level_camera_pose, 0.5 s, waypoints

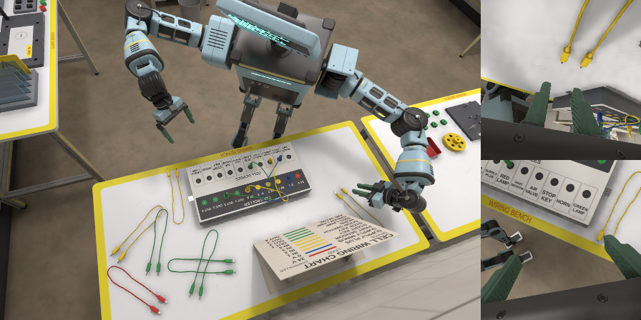R -176 842 567, 38 88 -28, -59 0 -81, 110. L 563 969 388, -48 72 50, -72 0 -70, 28. Base. Camera 1056, 6 88 46, 100 -7 0
R456711392538588472441500419110 L641742347452572550428500430028 B500500500

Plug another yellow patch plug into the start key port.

L641753347451572549429500430028
